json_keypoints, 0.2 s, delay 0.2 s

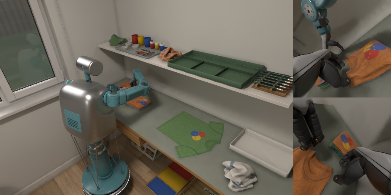R 606 -27 900, 11 -19 -98, 26 95 -15, 41, tips 15 19 124, 21 75 125, 4 75 125. L 458 -20 898, 27 0 -96, -96 2 -27, 41, tips 15 -19 124, 21 -75 126, 4 -75 125. Base. Camera -763 -1158 1875, 69 50 -52, 54 -83 -9
{"right": {"points": [593.0, -4.8, 1016.9, 597.8, -56.5, 904.5, 613.9, 1.7, 895.0], "thumb": [14.6, 18.9, 124.5], "index": [21.4, 74.9, 125.3], "middle": [3.9, 75.2, 125.2]}, "left": {"points": [425.7, -19.9, 1013.5, 428.6, -19.9, 889.7, 487.5, -21.0, 906.2], "thumb": [14.5, -18.9, 124.4], "index": [21.1, -75.1, 125.7], "middle": [3.9, -75.1, 125.1]}, "base": [0.0, 0.0, 0.000]}

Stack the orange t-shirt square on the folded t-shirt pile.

{"right": {"points": [595.3, -9.9, 997.6, 594.9, -58.8, 883.8, 612.0, -0.8, 875.2], "thumb": [14.8, 19.2, 124.5], "index": [21.4, 74.4, 125.2], "middle": [4.0, 74.4, 125.1]}, "left": {"points": [427.3, -30.0, 993.3, 432.6, -28.8, 869.6, 490.0, -17.3, 887.3], "thumb": [14.8, -19.2, 124.4], "index": [21.0, -74.3, 125.6]}, "base": [0.0, 0.3, 0.000]}
